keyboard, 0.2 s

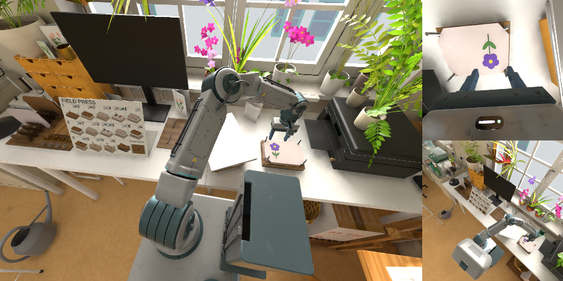R 337 651 513, 0 100 0, -99 0 12, 64. Base. Head -80 53. Camera 775, 0 80 61, 100 0 0

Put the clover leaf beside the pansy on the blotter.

> a38 r15 w22 z10
